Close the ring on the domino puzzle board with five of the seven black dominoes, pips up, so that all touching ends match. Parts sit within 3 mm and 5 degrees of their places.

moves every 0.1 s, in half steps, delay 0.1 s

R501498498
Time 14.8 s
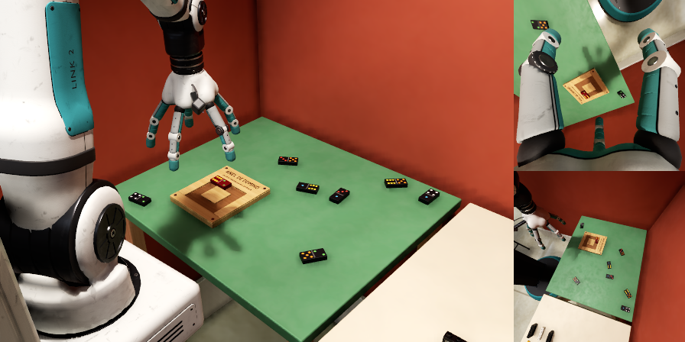C533 R467622473500600500422500563158t500410647i585472647m553573647r447573647l415472647e447506389

Ri502499499l498499499
Ri510497495l490497495
Ri519494489l481494489
Ri518494489l482494489
Ri516495489l484495489
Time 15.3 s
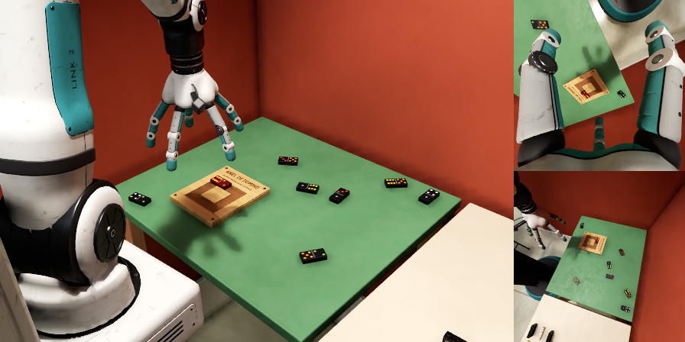C533 R467622473500600500422500563158t500410647i597468641m553573647r447573647l403468641e447506389

Ri512496490l488496490
hold
Ri505499496l495499496
Ri502500499l498500499
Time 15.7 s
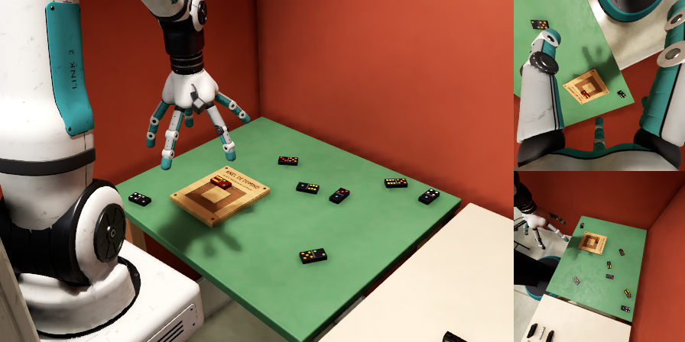C533 R467622473500600500422500563158t500410647i611464630m553573647r447573647l389464630e447506389

B502503500
B507511500
B513522500
B519532500
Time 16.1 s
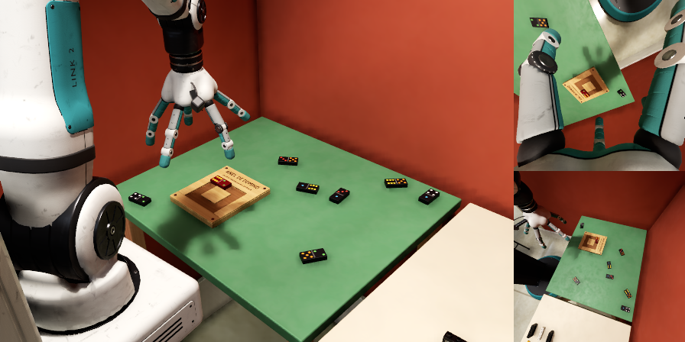C533 R466622476500600500422500563158t500410647i613464629m553573647r447573647l387464629e446506391

Ri500499500l500499500 B525540500
B529547500
R500500500 B531552500
B533554500
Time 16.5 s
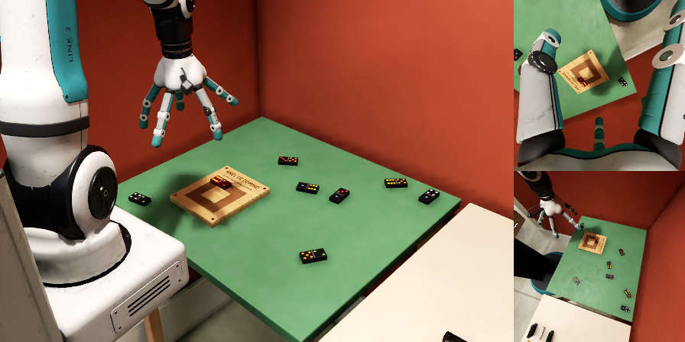C533 R458622497500600500422500563158t500410647i613463629m553573647r447573647l387463629e440506410

B533553500
B531551500
B528547500
B524540500
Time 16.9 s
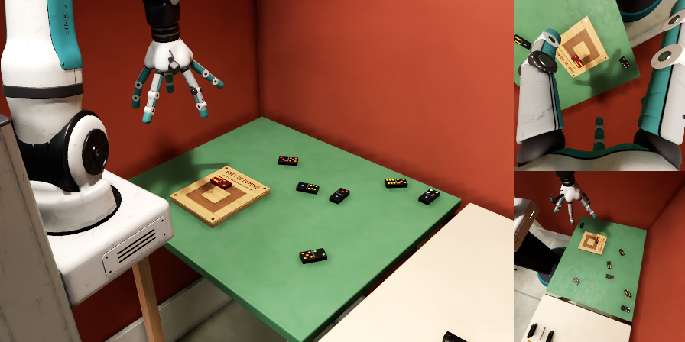C533 R449622522500600500422500563158t500410647i613463629m553573647r447573647l387463629e430506435

B519531500
B514522500
B507511500
hold
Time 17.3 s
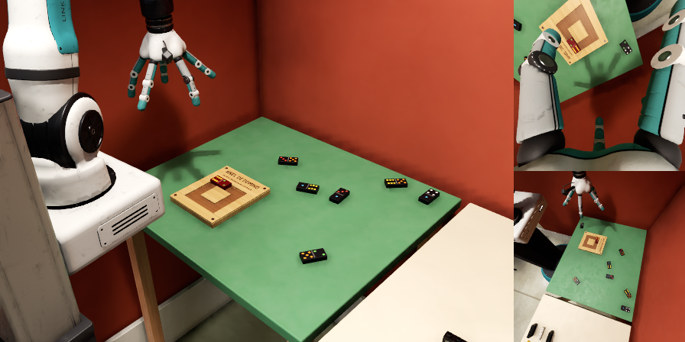C533 R444622536500600500422500563158t500410647i613463629m553573647r447573647l387463629e425506451

hold
hold
hold
hold
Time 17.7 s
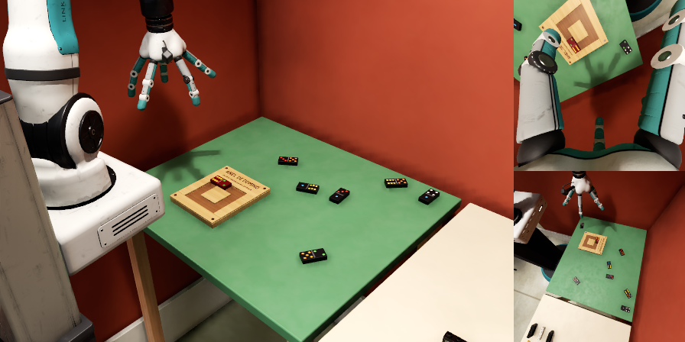C533 R444622535500600500422500563158t500410647i613463629m553573647r447573647l387463629e424506451

hold
hold
hold
R495504496500504500500t500504500m498497500r502497500
R492510494500508500500t500507500m496494500r504494500
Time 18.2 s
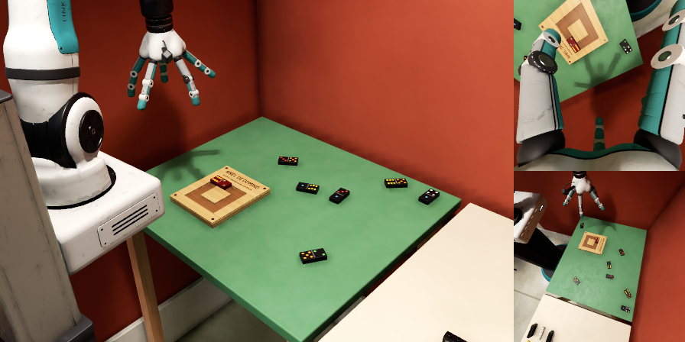C533 R444622536500600500422500563158t500410647i613463629m553573647r447573647l387463629e424506452

R484520491500512500500t500510500m494492500r506492500
R477530486500518500500t500511500m494492500r506492500
R473542487500526500500t500509500m494491500r506491500
R470548488502530501500t500507500m494491500r507491500
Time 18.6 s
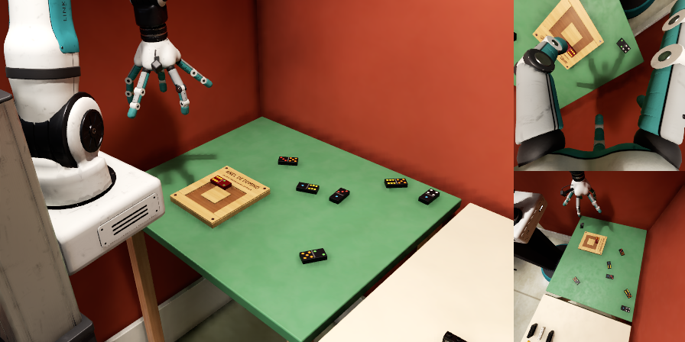C533 R440628534500600499430501572140t500422647i613463629m546563647r454563647l387463629e424506453

R469552487502534501500t500505500m494491500r506491500
R467554486500536500500t500505500m493491500r507491500
R469558485500536500500t500506500m493491500r507491500
R471558486502536501500t500507500m493491500r507491500
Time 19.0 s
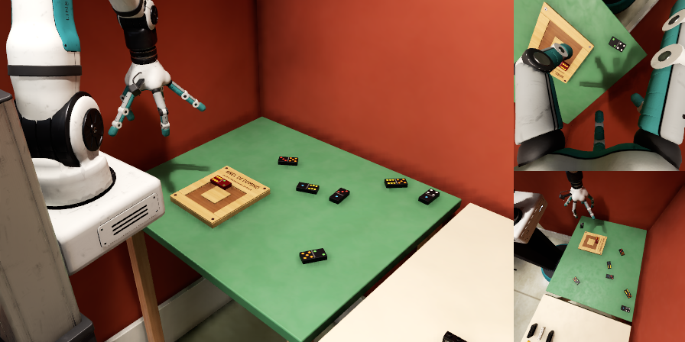C533 R433640532500600499451501587118t500430647i613463629m539553647r461553647l387463629e423507458

R471554486502538501500t500508500m493491500r507491500
R467552486500538500500t500508500m493491500r507491500
R469552487500536500500t500508500m493491500r507491500
R472552489502536501500t500508500m493490500r507490500
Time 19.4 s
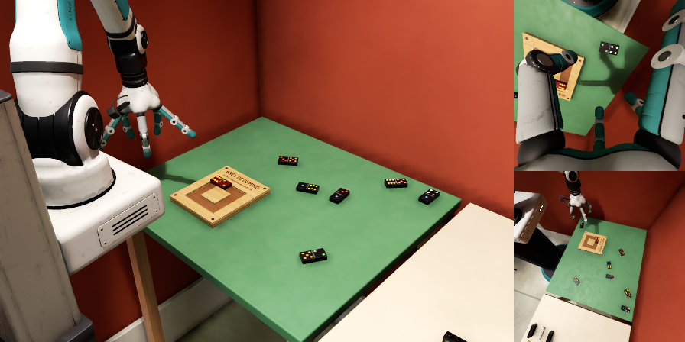C533 R426653530501600499478501598095t500439647i613463629m531542647r469542647l387463629e422510465

R477550488502538501500t500509500m493490500r507490500
R479550487500538500500t500510500m493490500r507490500
R482548491500536500500t500510500m493490500r507490500
R483544493502536501500t500511500m496495500r503495500
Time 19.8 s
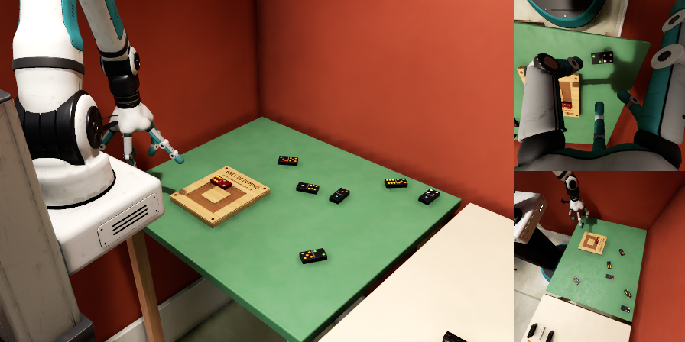C533 R421665528501600499507501600069t500450647i613463629m523531647r477531647l387463629e420514474

R486538492502536501500t500511499m496495499r504495499
R488536493502536501500t500512499
R492532494500534500500t500511500
R495528496500532500500t500503499i500501500m498496499r502497499l500501500
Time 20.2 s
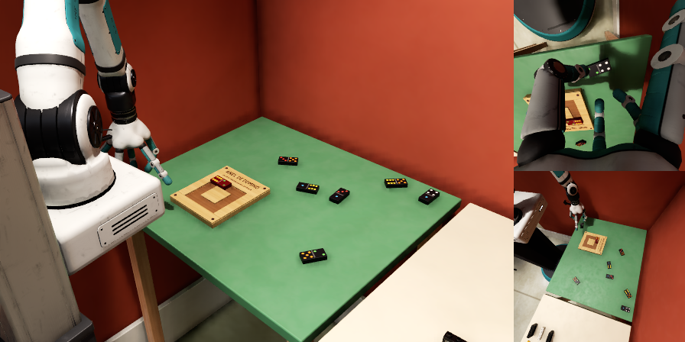C533 R418674527501600500534500594051t500463646i613463629m518526646r482526646l387463629e419519481

R497522497502528501500t500510496i498501502m492489496r507489496l502501502
R500516494502522501500t500501500i500500499m500499500r500499500l500500499
R502508494500514500500t500503500i500500499m499499500r501499500l500500499
R502504496500510500500t500509498i497501503m497496498r504495498l503501503
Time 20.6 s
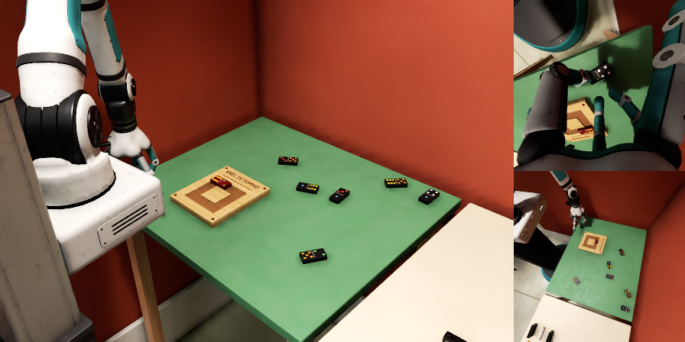C533 R417678526500600500551500586037t500470645i611464630m515520645r485520645l389464630e418522485

Rt500499501i502500499m502503501r498503501l498500499
Rt500498501
hold
Rt500498501
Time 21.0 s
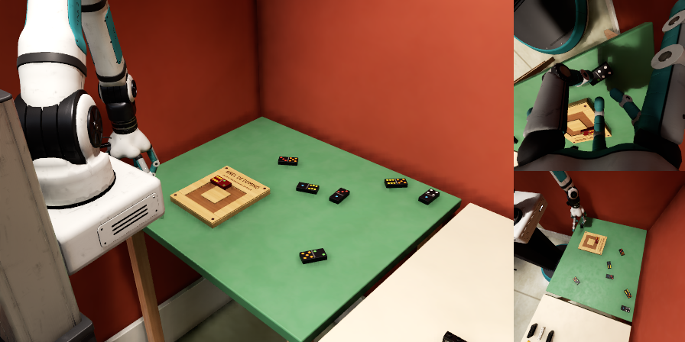C533 R417679526500600500554500584041t500471646i613464629m516522646r484522646l387464629e418522486

hold
hold
R502498496
R502496496
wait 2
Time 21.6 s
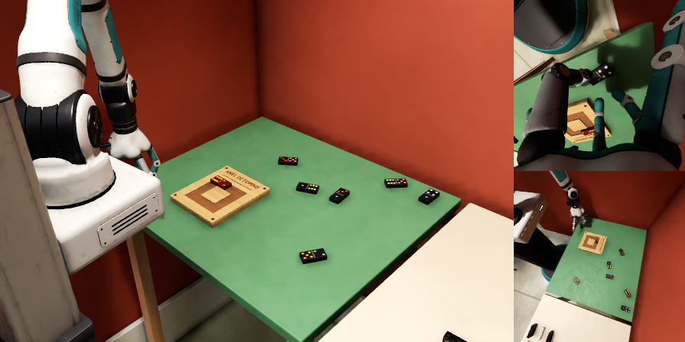C533 R417679526500600500554500584044t500470646i613464629m517524646r483524646l387464629e418522486

hold
R501506498
R503514499
R503520499
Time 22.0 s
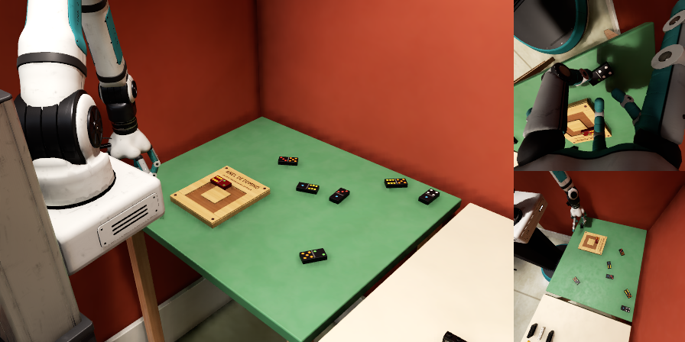C533 R418680526500600500554500584044t500470646i613464629m517524646r483524646l387464629e418522486

R501522498
R502526496
R503526499
R503524499499502502500
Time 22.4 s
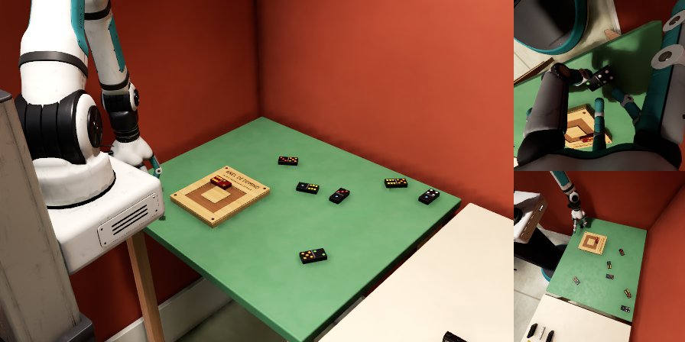C533 R418685526500600500554500584044t500470646i613464629m517524646r483524646l387464629e418526490

R503520499
R501510498
hold
hold
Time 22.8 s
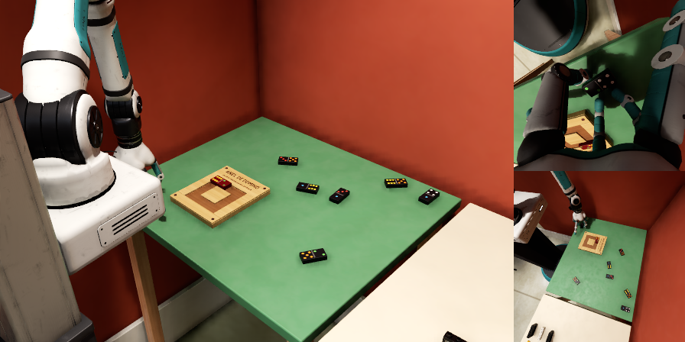C533 R418689526500600499555501584044t500470646i613464629m517524646r483524646l387464629e419529494

hold
R501500498
R502502496
R502506496
hold
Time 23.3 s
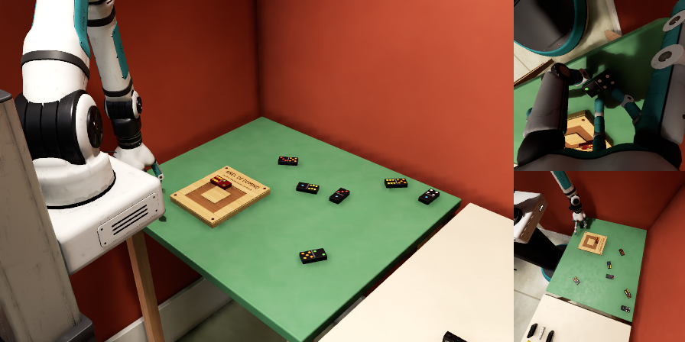C533 R418689526500600499555501584044t500470646i613464629m517524646r483524646l387464629e419530494

R499502497
R501502498
R502504496
R501504498
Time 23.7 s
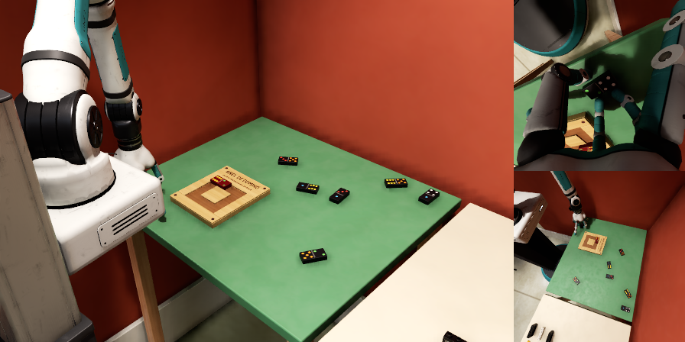C533 R418690526500600499555501584044t500470646i613464629m517524646r483524646l387464629e419531495

R499504497
R499504497
R501498498
Rm501501501
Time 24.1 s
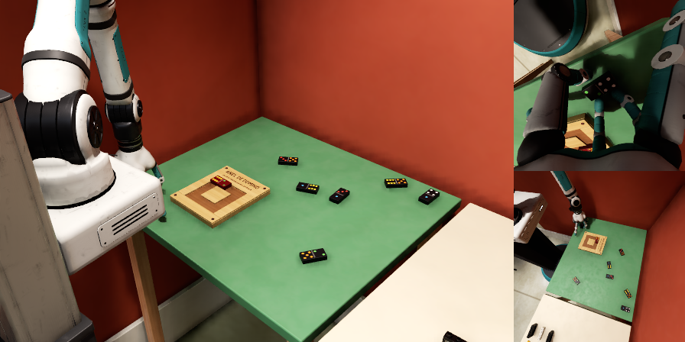C533 R418691526500600499555501584044t500470646i613464629m517524646r482524646l387464629e419531496

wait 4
Rt500501500m500499500
R499498497t500505500m497496500r502497500
hold
Rt500505500m497496500r502497500
Rt500505500m497496500r503497500
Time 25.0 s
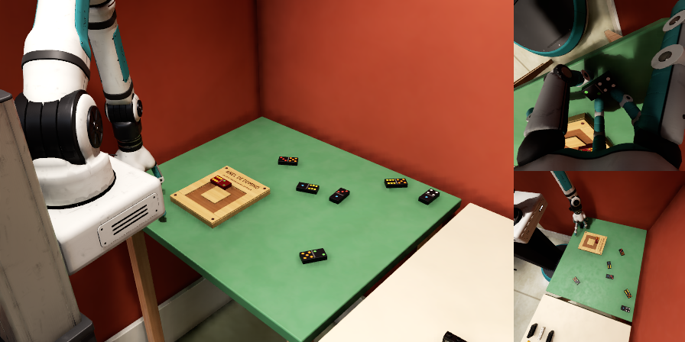C533 R418691526500600499555501584038t500473646i613464629m516522647r484523646l387464629e419531496

Rt500505500m497496500r502497500
Rt500505500m497496500r502497500
Rt500499500m500500499r502496500
Rt500501499m499499499r500499500
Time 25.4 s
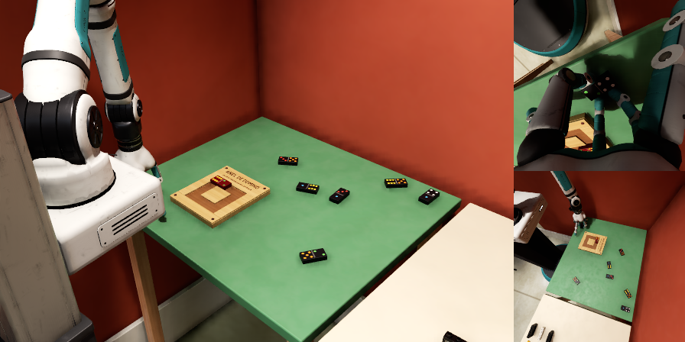C533 R418691526500600499555501584031t500478647i613464629m513519647r486520646l387464629e419531496

Rt500505498i499500501m497496498r501498499l501500501
Rt500509496i497501503m496494497r502497497l503501503
Rt500511496i493502506m495492497r504495497l507502506
Ri492502506r504494497l508502506
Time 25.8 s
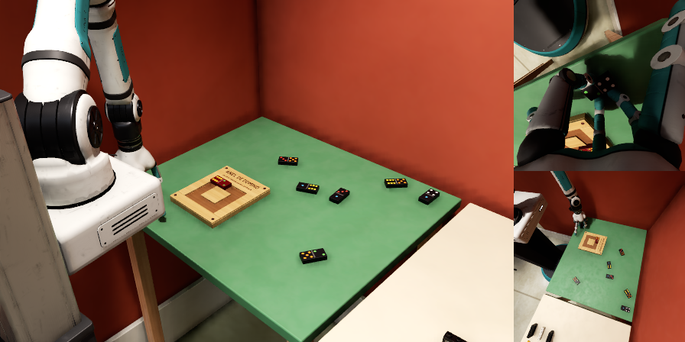C533 R418691526500600499555501584029t500478647i612464631m512518646r486519646l388464631e419531496

Rt500509496i493502506m496492497l507502506
Ri494502505l506502505
Ri494502504m497492496l506502504
hold
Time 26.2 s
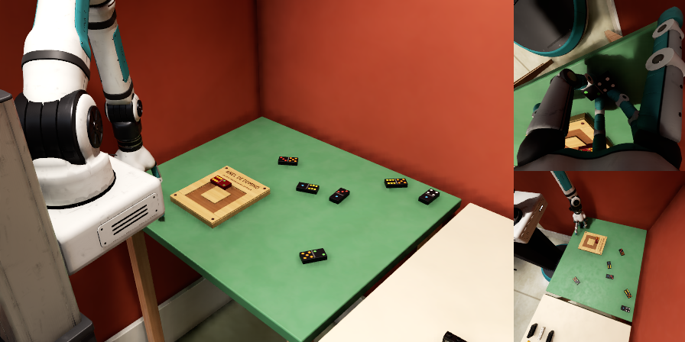C533 R418691526500600499555501584028t500479647i604466637m512518647r487519646l396466637e419531496

R501498498
R501494498i495502503r502494497l505502503
R502488496i493502504l507502504
R503482497
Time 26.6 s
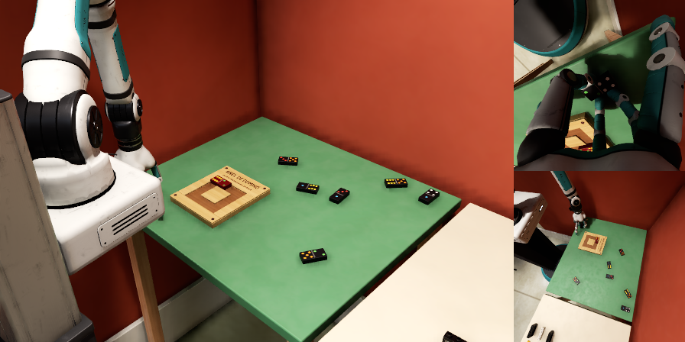C533 R418690526500600499555501584028t500479647i597468641m512518647r487519646l403468641e419531495

R503476499
R504470500500494500500i496501502m498492497r502495498l504501502
R507466499500488500500
R510464497500480500500
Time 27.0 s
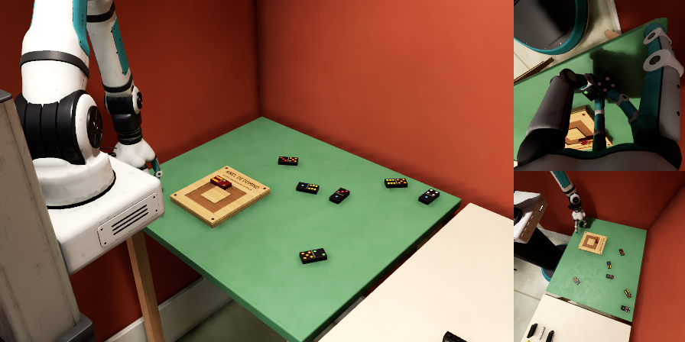C533 R419685526500600499552501585028t500479647i591470644m512518647r487518646l409470644e419527492

R513466499500472500500
R516470498500466500500
R518472499500464500500
R522476498500464500500
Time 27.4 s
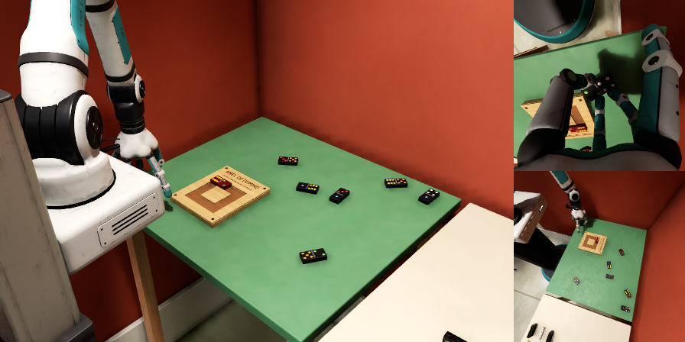C533 R422678526500600499532501595028t500479647i590471645m513518647r487519646l410471645e421523486

R526480500500462500500t500509495i499501500r501494498l501501500
R529482499500462500500
R529482499501464498500
R529484499501464498500
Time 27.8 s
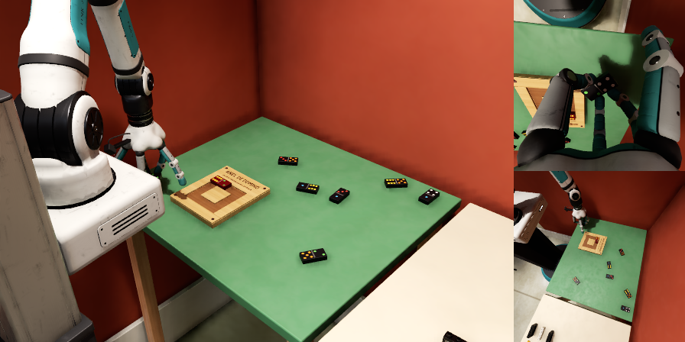C533 R428674526500600499504501600028t500479646i589471645m513518647r487519646l411471645e424520483

R530486500500462500500
R535488499500462500500
R536488497500464500500
R536490496500464500500
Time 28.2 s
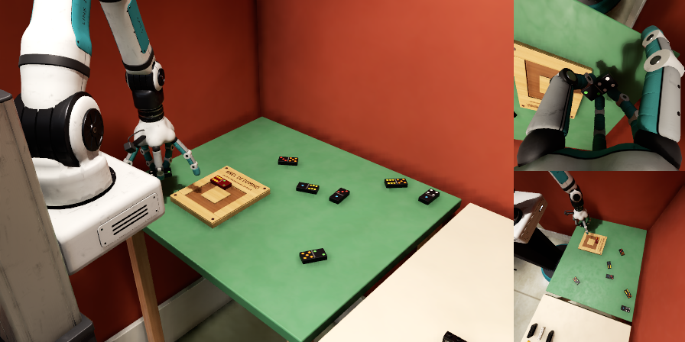C533 R435672527500600499475501597028t500479646i589471645m513518647r487518646l411471645e427519481

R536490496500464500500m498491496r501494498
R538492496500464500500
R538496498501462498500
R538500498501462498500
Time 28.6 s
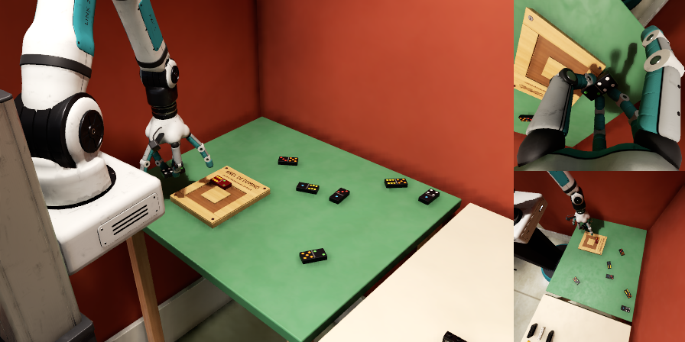C533 R443670526500600499449500586028t500478646i589471645m513517647r487518646l411471645e431518479

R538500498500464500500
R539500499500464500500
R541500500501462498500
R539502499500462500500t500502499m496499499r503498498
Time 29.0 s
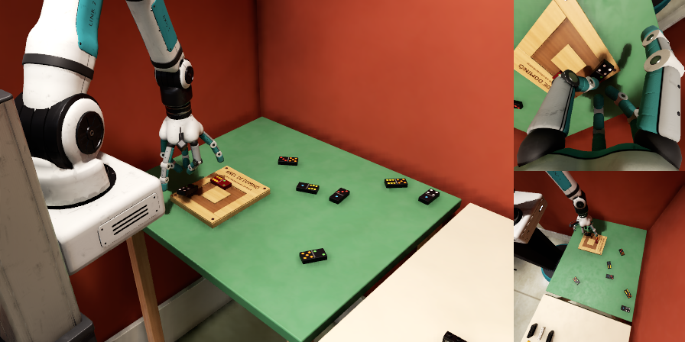C533 R452671527500600500427500568016t500486643i589471645m511510644r488514644l411471645e435519479

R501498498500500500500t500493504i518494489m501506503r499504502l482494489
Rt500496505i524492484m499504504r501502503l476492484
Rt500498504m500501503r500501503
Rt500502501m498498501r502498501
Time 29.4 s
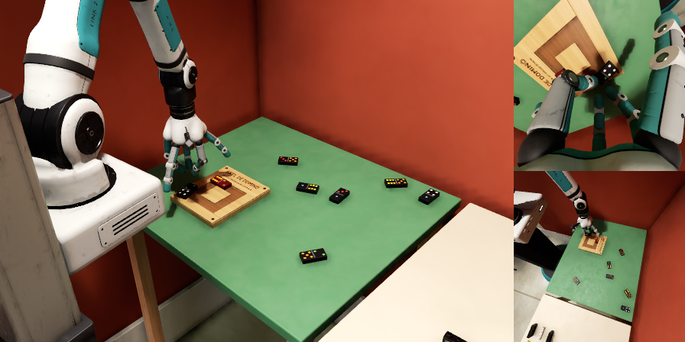C533 R453671527500600499424501565021t500482646i606466635m510514646r488516646l394466635e436519479

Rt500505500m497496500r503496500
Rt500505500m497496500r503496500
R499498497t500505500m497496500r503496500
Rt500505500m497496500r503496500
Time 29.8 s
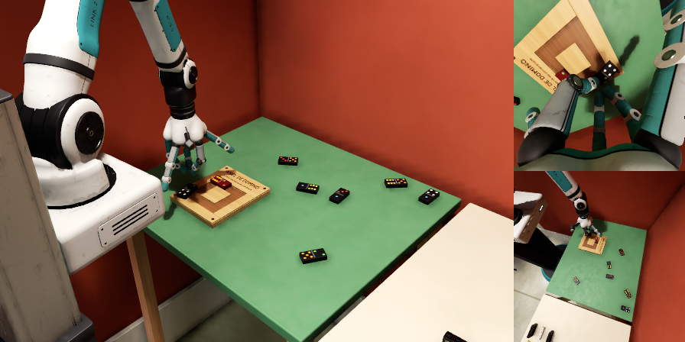C533 R453671527500600499424501566011t500488647i613464629m508510647r491512647l387464629e436519479

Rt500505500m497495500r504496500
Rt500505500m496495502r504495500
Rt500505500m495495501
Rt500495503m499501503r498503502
